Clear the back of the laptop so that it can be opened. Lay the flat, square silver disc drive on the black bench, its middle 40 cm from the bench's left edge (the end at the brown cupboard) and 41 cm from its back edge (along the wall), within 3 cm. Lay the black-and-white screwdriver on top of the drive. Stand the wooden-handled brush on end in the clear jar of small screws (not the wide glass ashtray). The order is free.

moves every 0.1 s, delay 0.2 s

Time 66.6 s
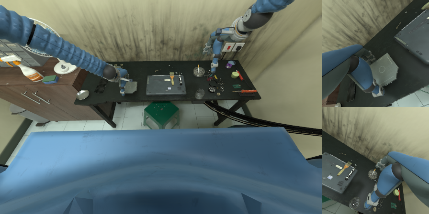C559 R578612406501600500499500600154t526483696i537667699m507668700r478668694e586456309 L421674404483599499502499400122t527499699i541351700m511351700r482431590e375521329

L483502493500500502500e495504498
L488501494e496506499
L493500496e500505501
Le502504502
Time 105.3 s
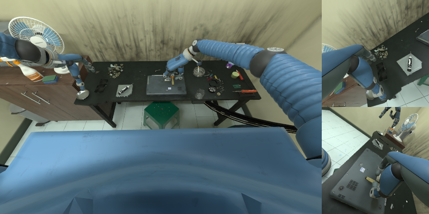C559 R526673424500600501400500499015t529546676i531603679m511570620r481564607e604569340 L372634388499600499502499400146t526511698i542339700m511339700r482436606e345487284

R502505497
R502505498
R501505498
R501505498
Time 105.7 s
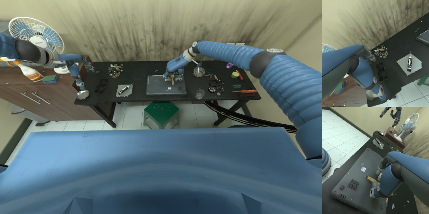C559 R526675423500600502400500499015t529546676i531603679m511570620r481564607e604570340 L372634388499600499502499400146t526511698i542339700m511339700r482436606e345487284

R500505498
R501504498
R501504498
R501504498
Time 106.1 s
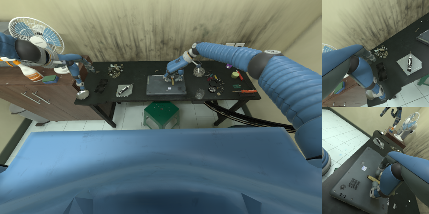C559 R526677423500600501400500499015t529546676i531603679m511570620r481564607e603572340 L372634388499600499502499400146t526511698i542339700m511339700r482436606e345487284

R501505498
R500505499
R501504499
R501502498
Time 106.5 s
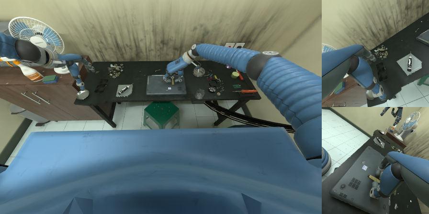C559 R526679423500600501400500499014t529546676i531603678m511570620r481564607e602573340 L372634388499600499502499400146t526511698i542339700m511339700r482436606e345487284

R501498498i500501500
hold
hold
hold
